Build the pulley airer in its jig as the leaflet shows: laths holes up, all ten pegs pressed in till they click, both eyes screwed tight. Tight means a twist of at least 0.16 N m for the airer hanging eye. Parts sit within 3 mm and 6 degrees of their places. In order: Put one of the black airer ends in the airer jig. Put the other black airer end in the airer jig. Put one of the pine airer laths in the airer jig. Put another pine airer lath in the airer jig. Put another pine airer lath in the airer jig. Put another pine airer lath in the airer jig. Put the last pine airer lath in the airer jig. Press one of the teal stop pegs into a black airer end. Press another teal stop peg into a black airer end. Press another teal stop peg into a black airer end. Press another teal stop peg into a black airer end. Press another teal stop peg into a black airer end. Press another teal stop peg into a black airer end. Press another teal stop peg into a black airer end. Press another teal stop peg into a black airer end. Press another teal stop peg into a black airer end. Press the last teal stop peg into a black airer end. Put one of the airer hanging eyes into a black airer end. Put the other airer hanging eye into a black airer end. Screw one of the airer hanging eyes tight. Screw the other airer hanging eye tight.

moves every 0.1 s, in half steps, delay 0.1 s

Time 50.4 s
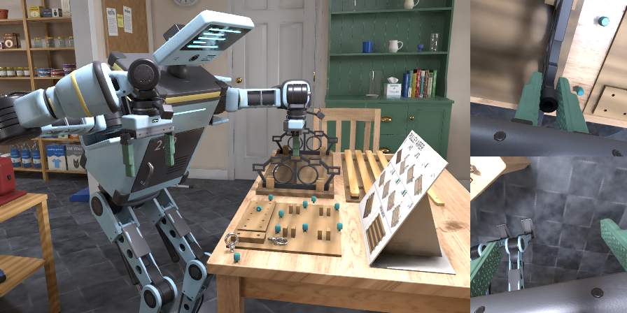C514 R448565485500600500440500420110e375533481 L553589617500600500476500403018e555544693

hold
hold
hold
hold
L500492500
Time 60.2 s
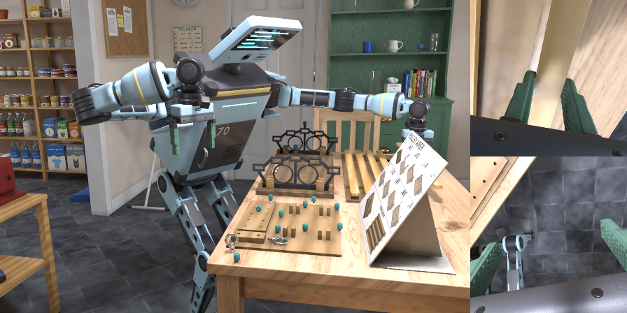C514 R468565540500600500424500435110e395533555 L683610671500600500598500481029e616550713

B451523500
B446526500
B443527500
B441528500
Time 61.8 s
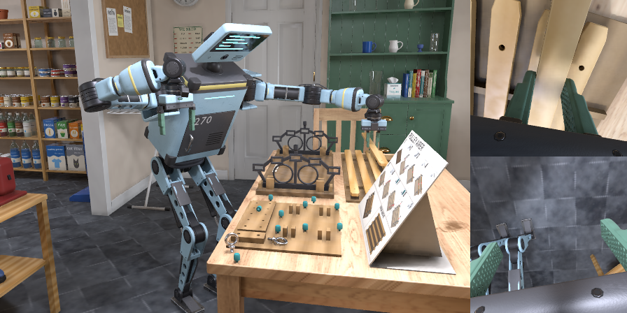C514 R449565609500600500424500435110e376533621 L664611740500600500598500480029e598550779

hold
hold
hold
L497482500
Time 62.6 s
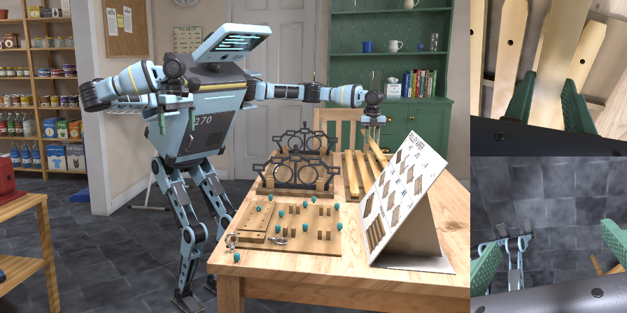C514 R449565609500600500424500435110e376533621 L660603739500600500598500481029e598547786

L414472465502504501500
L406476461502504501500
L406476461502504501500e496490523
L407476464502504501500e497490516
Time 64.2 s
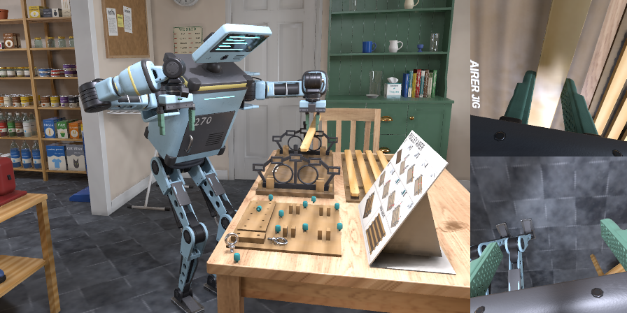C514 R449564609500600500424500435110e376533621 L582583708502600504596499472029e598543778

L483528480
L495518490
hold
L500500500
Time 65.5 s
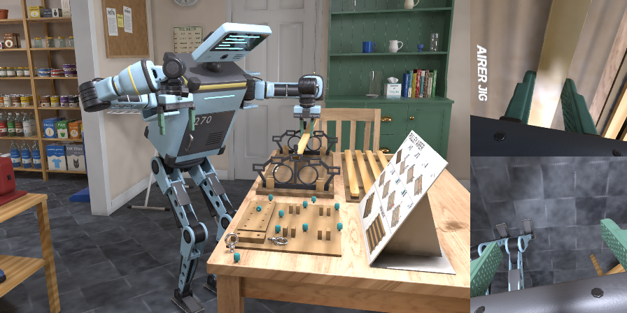C514 R449565609500600500424500435110e376533621 L578588701501600505596500472029e598545771

L496498489
L498498490
L500500494
hold
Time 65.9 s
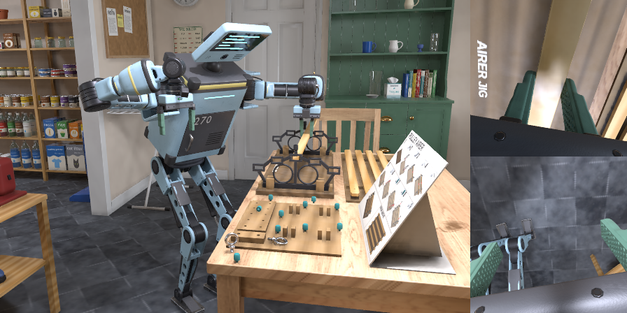C514 R449565609500600500424500435110e376533621 L577588699501600505596500472029e598545769

hold
hold
L493500481
L486500459
L480502438
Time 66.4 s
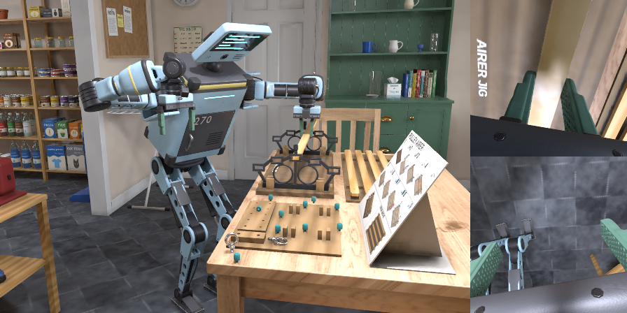C514 R449565609500600500424500435110e376533621 L576588696501600505596500472029e598545764

L478504425
L476504421e483496425
L477504419e479492424
L477502419
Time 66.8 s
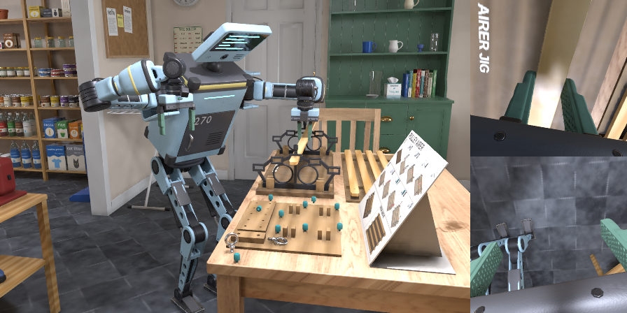C514 R449565609500600500424500435110e376533621 L572589682501600505596501472029e595545752

L478502425
L479504442497500500500
L482508466494496500500
L482512484492494501500
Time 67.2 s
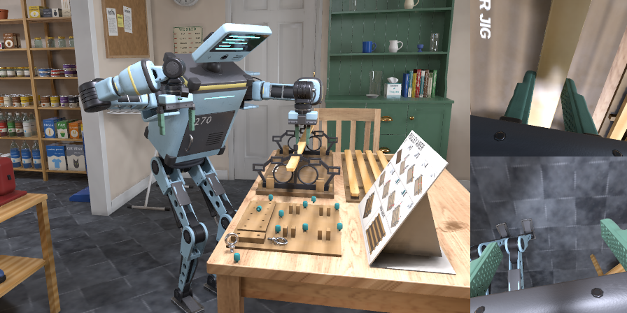C514 R449565609500600500424500435110e376533621 L566590665501600504596500473029e589545736

L484512497492492501500
L489506501
L497500500499500502500
hold
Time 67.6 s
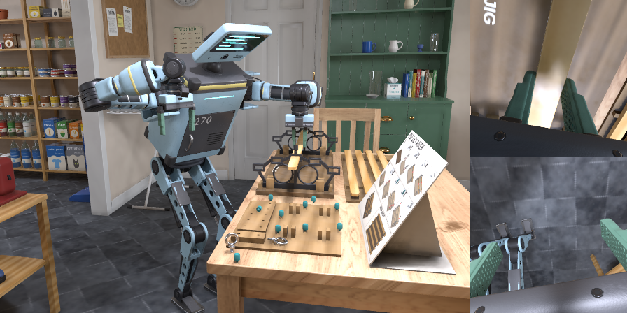C514 R449565609500600500424500435110e376533621 L564592664501600500597499477029e589547737

hold
L501500508
L504500514
L505502515
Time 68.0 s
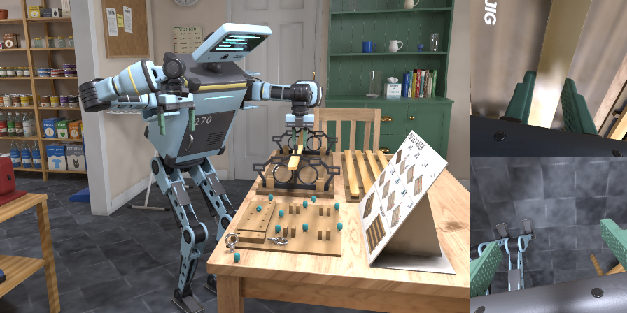C514 R449565609500600500424500435110e376533621 L564592665500600499597500477029e590547738

L504502511
L502500510
L502498510
L502500510
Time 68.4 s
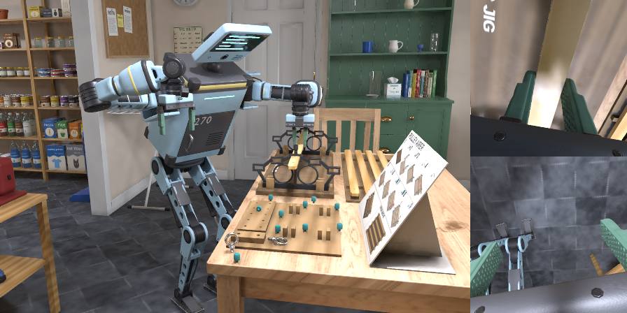C514 R449565609500600500424500435110e376533621 L565592668500600499597500477029e591548740

L502500510
L502500507
hold
hold
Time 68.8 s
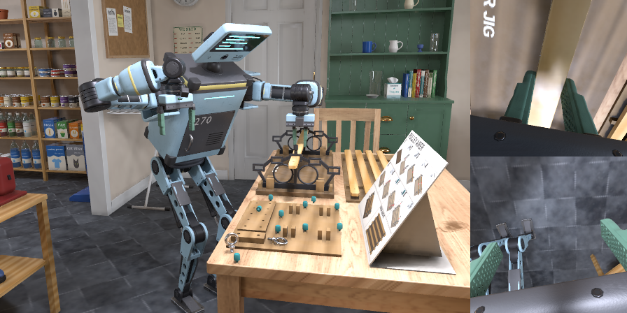C514 R449565609500600500424500435110e376533621 L565592670500600500597500477029e591548742

hold
L503498518
L507498538
L511500549
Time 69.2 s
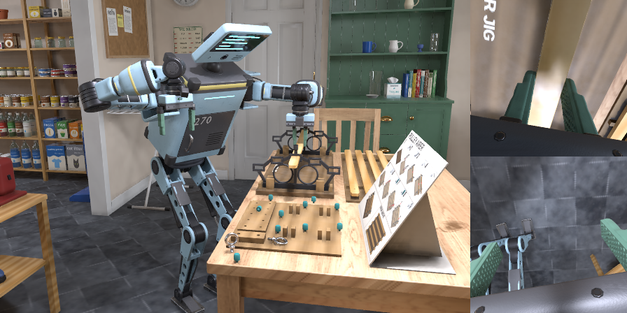C514 R449565609500600500424500435110e376533621 L566592673500600499597500477029e593548745

L511500554
L511498552e515494550
L509498542500500503500
L504500522
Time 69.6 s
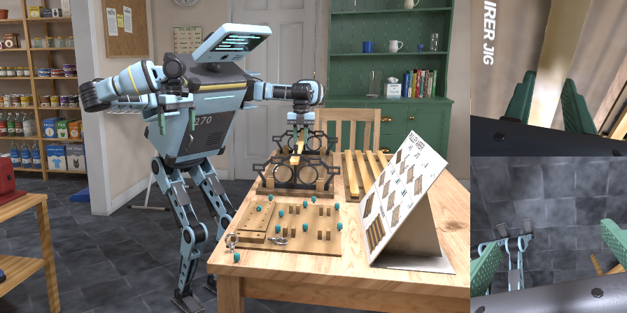C514 R449565609500600500424500435110e376533621 L568592684500600499597500477029e596548756

L502500507500500500500
hold
hold
L500500500500500500515
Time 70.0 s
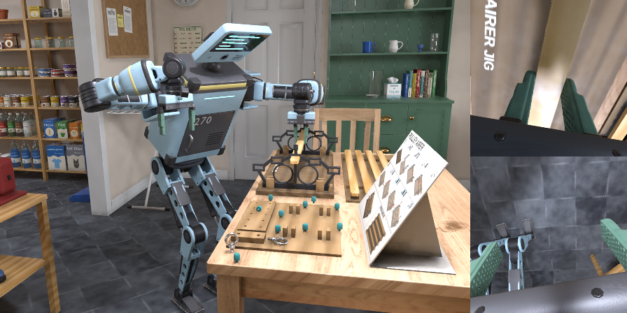C514 R449565609500600500424500435110e376533621 L569592685500600499597500477029e596548757

L500500500500500500514
hold
hold
L500496500
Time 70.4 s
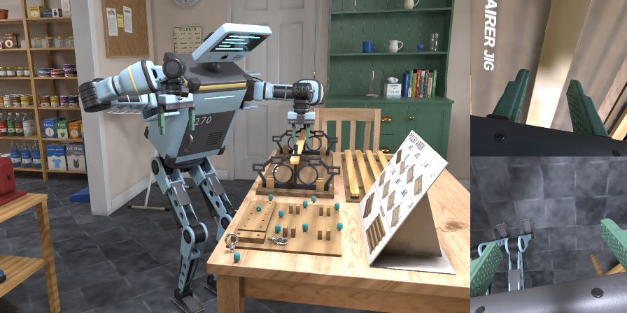C514 R449565609500600500424500435110e376533621 L569592685500600500597500477043e596548757

L500480500
L503464500
L511462496500500500503
L522474496
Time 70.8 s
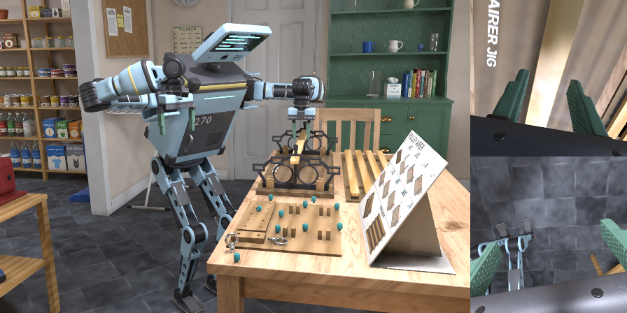C514 R449565609500600500424500435110e376533621 L570586685500600499597500477045e596545756

L548496494500500500496
L574516490
L590532488
L594540486
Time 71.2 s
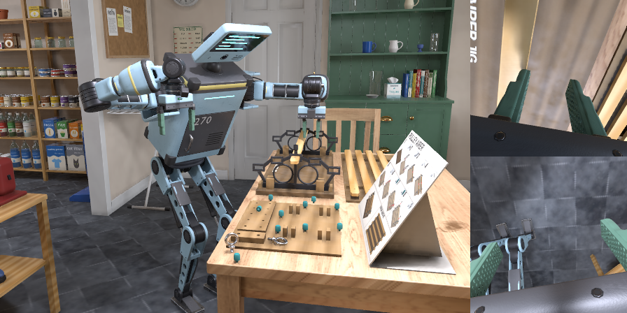C514 R449565609500600500424500435110e376533621 L584588683499600499597501477041e597546758

L594544486e500506497
L597542486
L597540486
L594542486
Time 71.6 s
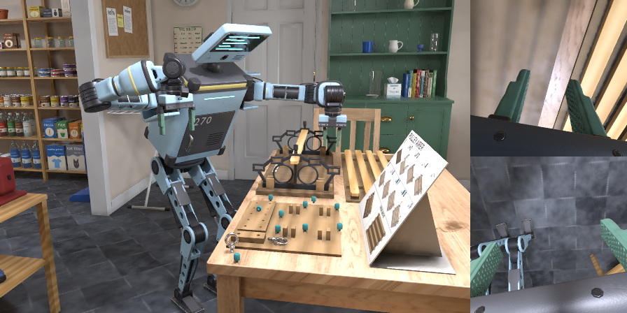C514 R449565609500600500424500435110e376534621 L605598680499600500597501477041e596548756

L592542485
L592542485
L586544487500500497500
L577546487
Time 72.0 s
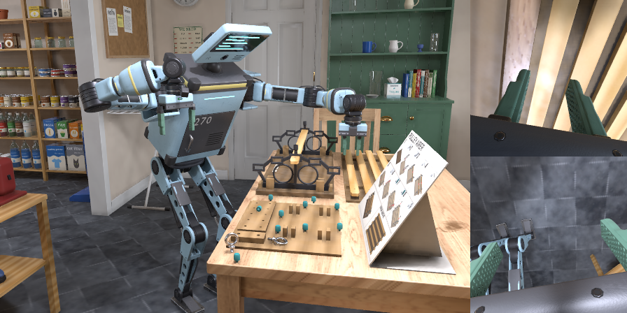C514 R449565609500600500424500435110e376534621 L625607677499600500597501477041e593551747

L553546490
L529544494
L511528496
L504510498
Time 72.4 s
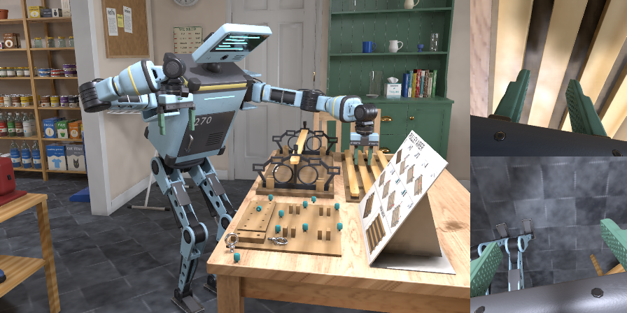C514 R449565609500600500424500435110e376534621 L633615676499600500597500477041e589554739

hold
hold
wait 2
L500514500
L500528500
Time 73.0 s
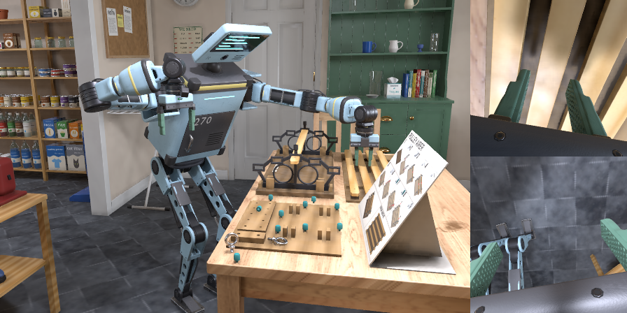C514 R449565609500600500424500435110e376534621 L633616675500600499597500477041e589555739

L500534497
L501530498
L498518499
L500506500
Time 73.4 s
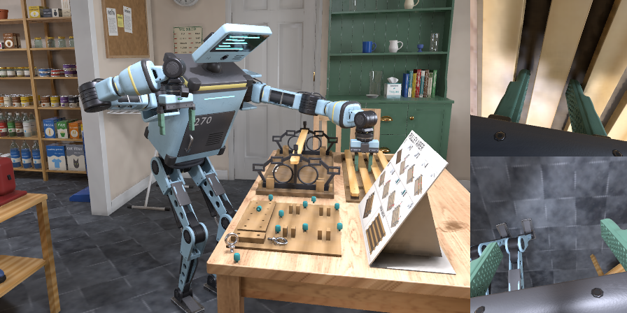C514 R449565609500600500424500435110e376534621 L633623675500600500597500477041e588558737

hold
L500500500500500500460
L500500500
hold
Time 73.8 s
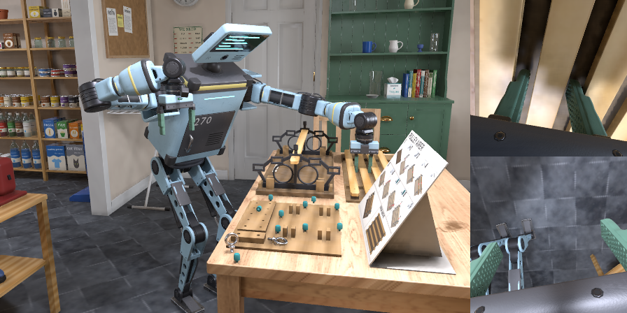C514 R449565609500600500424500435110e376534621 L633623675500600500597500477033e588558737

hold
hold
hold
L500480500
L499460502
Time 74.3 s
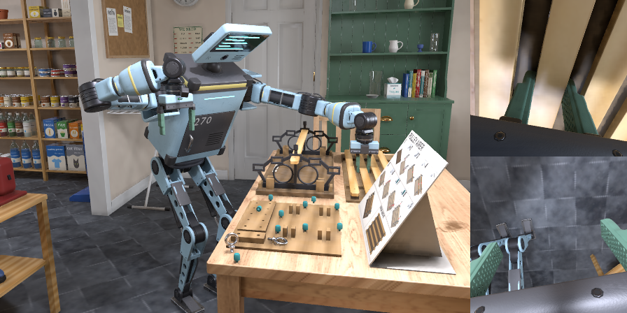C514 R449565609500600500424500435110e376534621 L633622675500600500597500477029e588557737

L495436506e517464526
L485420511
L470416522
L456424533502500501500
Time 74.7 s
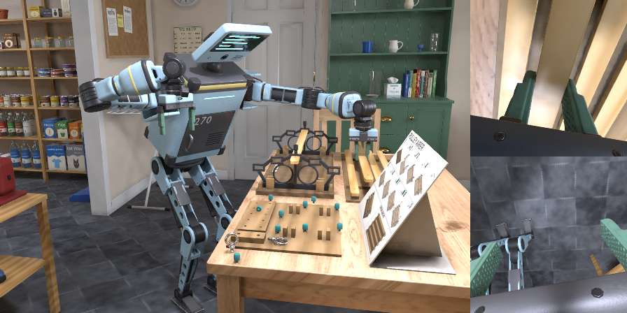C514 R449565609500600500424500435110e376533621 L630606678501600500597499477029e593550746

L444432544503500500500
L434442549504500501500
L429452552
L426458555504500501500e510484564
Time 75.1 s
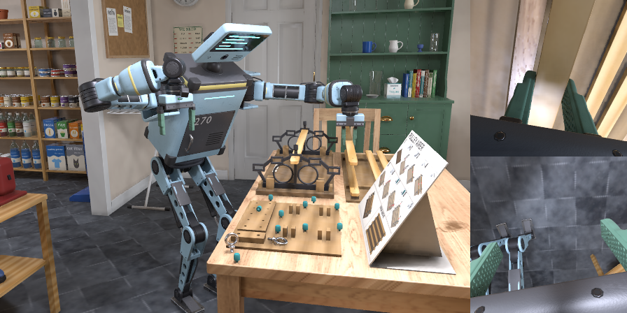C514 R449565609500600500424500435110e376533621 L618594686501600501597499477029e597547758

L425462557e507482562
L423466555e504488556
L424474551504502501500e502492547
L428486544e501496533
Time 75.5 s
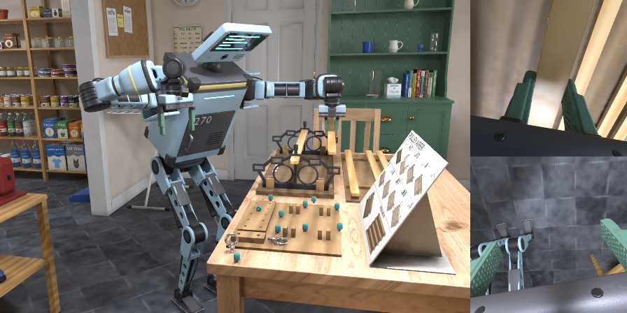C514 R449565609500600500424500435110e376533621 L600586700502600504597499477029e598543774

L444506525e500504521
L461524509e499510507
L476532495
L489534488
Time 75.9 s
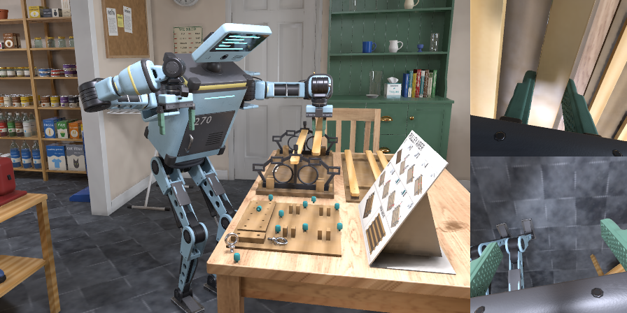C514 R449565609500600500424500435110e376533621 L591589703502600505597500477029e598544777

L497520492
L500504497
hold
L500500500
hold
L500500497
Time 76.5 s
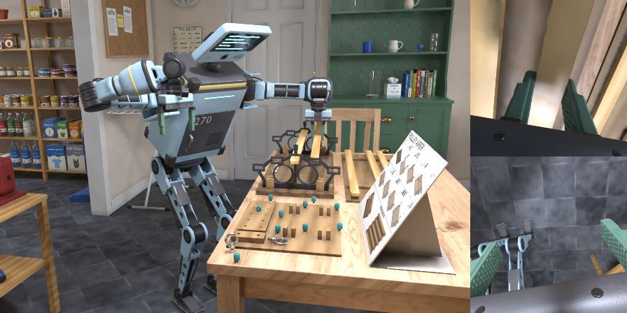C514 R449565609500600500424500435110e376533621 L590592702501600505597500477029e598546775

L501500496
L499500492
L498500487
L498502487
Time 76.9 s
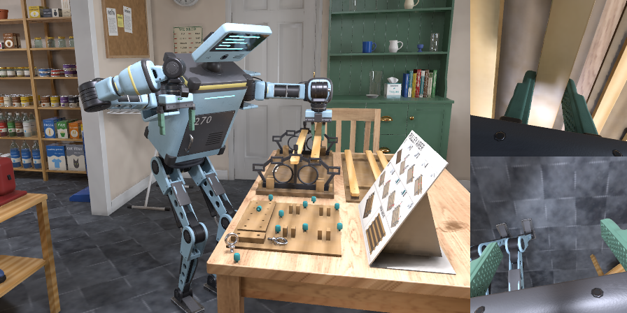C514 R449565609500600500424500435110e376533621 L590592700501600505597500477029e598546773

L498506490
L499504492
L498498490
L498498490
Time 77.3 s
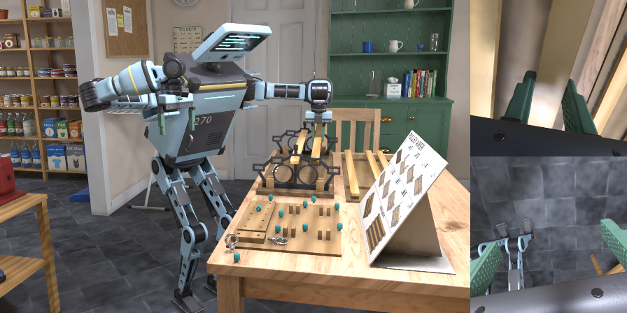C514 R449565609500600500424500435110e376533621 L590593698501600505597500477029e598547771

L497500492
L498500496
hold
hold
L496500480
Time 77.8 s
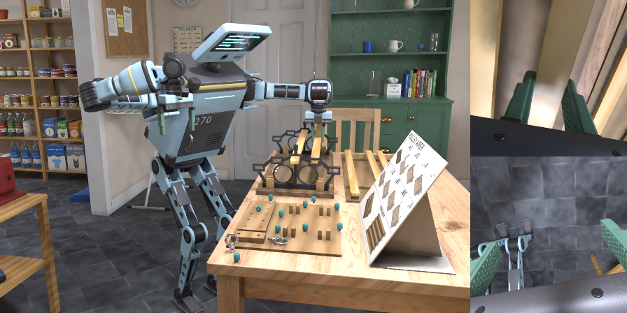C514 R449565609500600500424500435110e376533621 L589593697501600505597500477029e598547770

L491500458
L486502440
L485502432
L483502425e484496423
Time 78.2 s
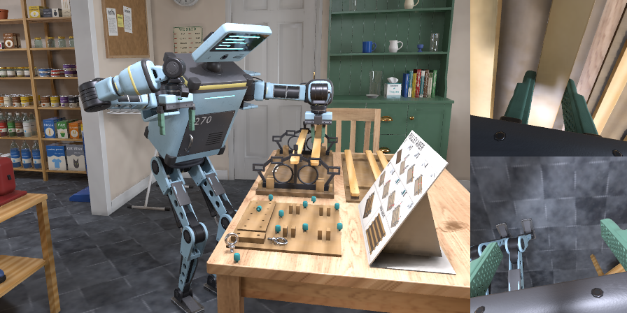C514 R449565609500600500424500435110e376533621 L587594687501600505597500477029e597548758

L480502422e480494422
L479504421e476496424
L479504424
L484504436
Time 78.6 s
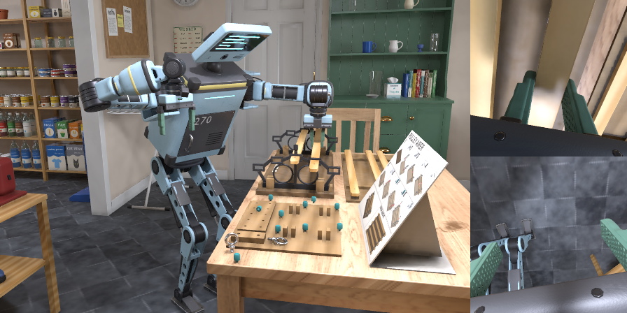C514 R449565609500600500424500435110e376533621 L583594670501600505597500477029e591547741

L489506451497500500500
L494512471492500501500
L495516488490498502500
L500510497493500502500
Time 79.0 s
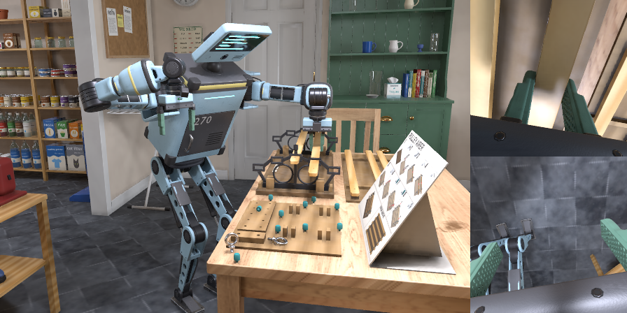C514 R449565609500600500424500435110e376533621 L580597661501600501597500477029e589549736

L500502500
hold
hold
L502498507
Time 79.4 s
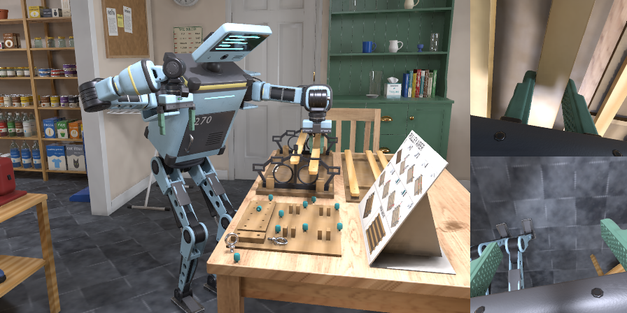C514 R449565609500600500424500435110e376533621 L580598660500600499597500477029e589549737

L503498515
L503500515
L504502511
L503502508
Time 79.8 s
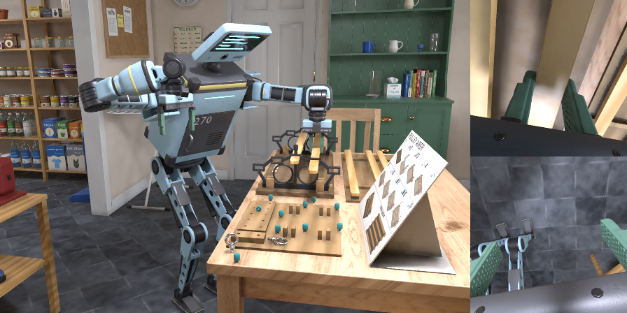C514 R449565609500600500424500435110e376533621 L581598663500600499597500477029e590549739

L502500510
L501498511
L502498510
L502498507
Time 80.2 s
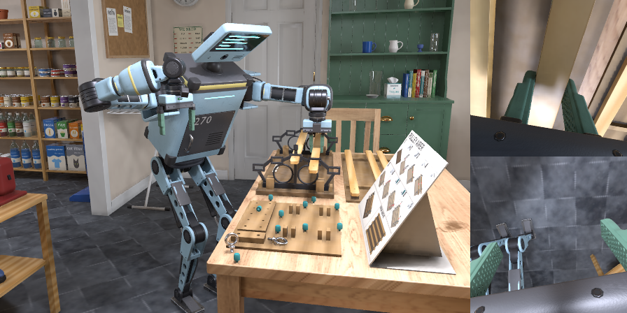C514 R449565609500600500424500435110e376533621 L582598665500600499597500477029e591549742

hold
hold
hold
L504500517
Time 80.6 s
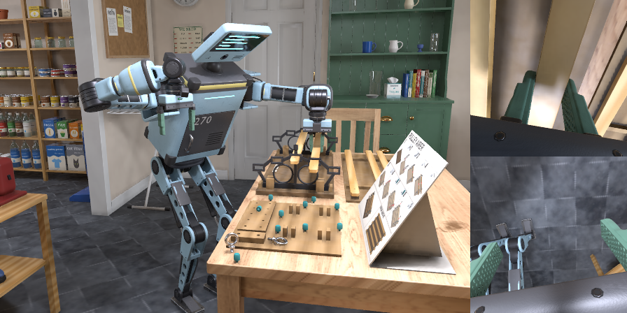C514 R449565609500600500424500435110e376533621 L582598666500600500597500477029e592549742

L507502535
L511500549
L513500556
L511500552e515494550
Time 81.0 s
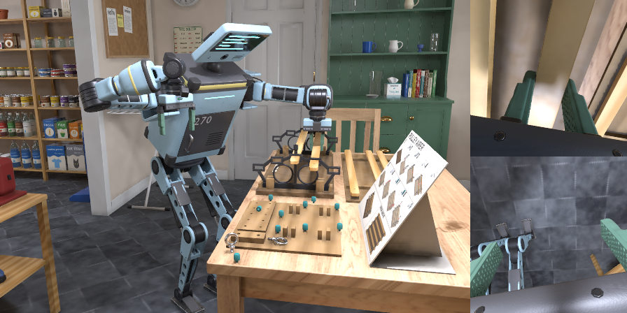C514 R449565609500600500424500435110e376533621 L584598676500600499597500477029e595550752

L509500539
L504500522
hold
hold
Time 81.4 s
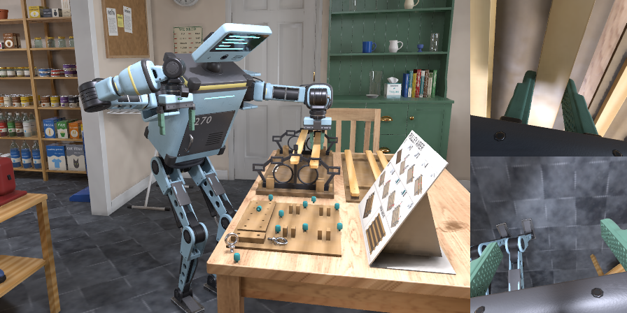C514 R449565609500600500424500435110e376533621 L585598681500600499597500477029e596549757

L500500500
L500500500500500500514
hold
hold
hold
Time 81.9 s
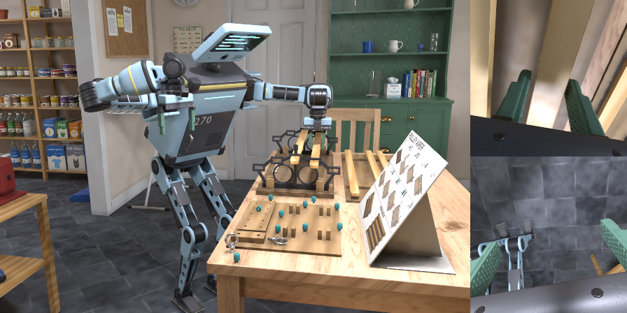C514 R449565609500600500424500435110e376533621 L585598681500600499597500477043e596549757

L500496500
L502480501
L503462500
L514456499500500500503
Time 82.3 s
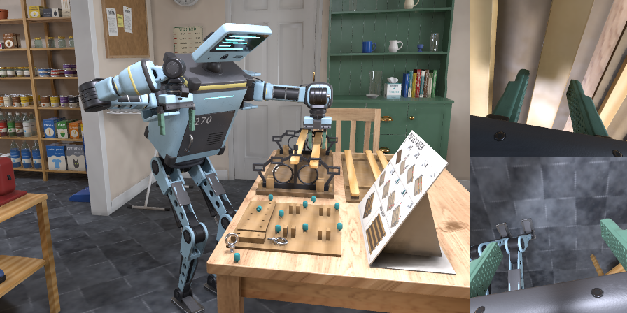C514 R449565609500600500424500435110e376533621 L585595681500600499597500477043e596548757

L531464498
L552478495500500500495
L566494494
L575514493
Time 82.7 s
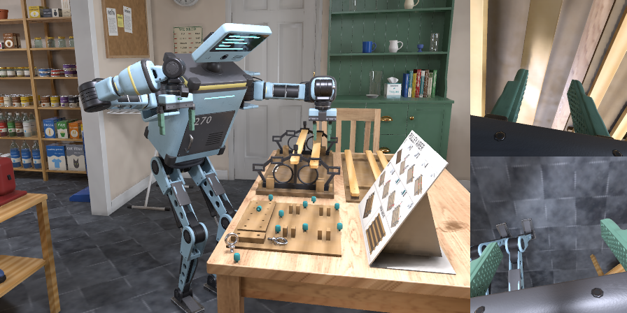C514 R449565609500600500424500435110e376533621 L594588680500600499597500477041e596545757

L576534494
L576556494
L575568493e495518485
L568578495
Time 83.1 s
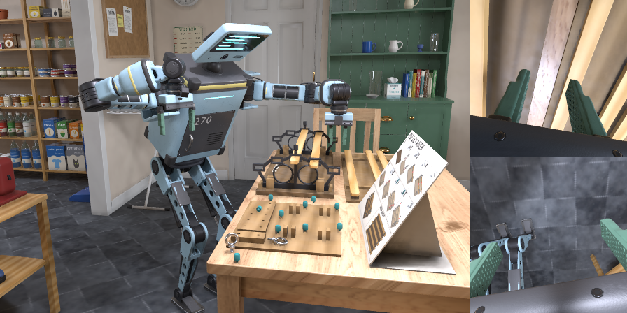C514 R449565609500600500424500435110e376533621 L610597679499600500597501477041e596549754

L554580496
L534574498
L518556497
L507530498
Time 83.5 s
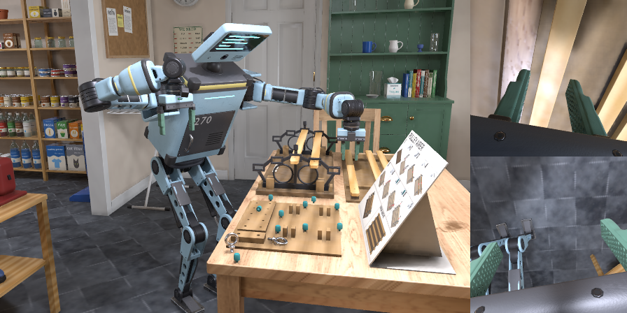C514 R449565609500600500424500435110e376533621 L621613678500600500597500477041e594555750

hold
hold
L499502502
L500504500
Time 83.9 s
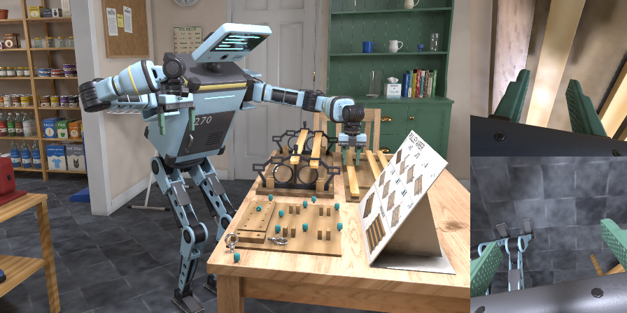C514 R449565609500600500424500435110e376533621 L621615678500600499597500477041e594555750

L500516500
L500528500
L500534500
L500530500
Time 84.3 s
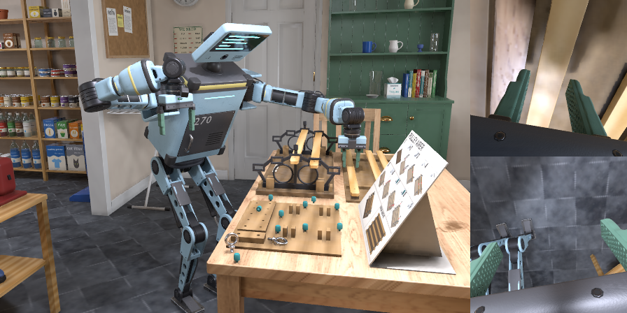C514 R449565609500600500424500435110e376533621 L621620678500600499597500477041e593558750

L500518500
hold
hold
L500500500500500500460
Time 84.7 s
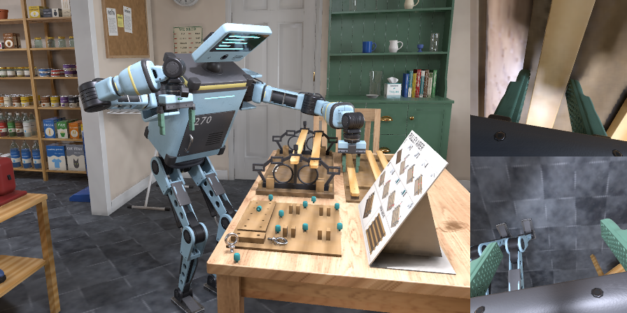C514 R449565609500600500424500435110e376533621 L621623678500600499597500477041e593559749

hold
hold
hold
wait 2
L500480500
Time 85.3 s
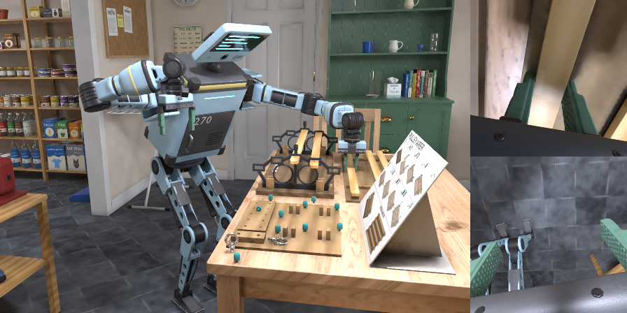C514 R449565609500600500424500435110e376533621 L621623678500600499597500477029e593559749

L499458502
L495432503e511462512
L486416507
L477408514
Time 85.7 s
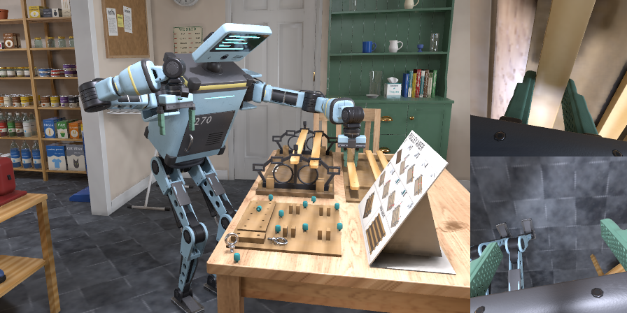C514 R449565609500600500424500435110e376533621 L620612678500600499597499477029e595552752

L466408521502500501500
L458412527
L451414529503500500500
L448424529
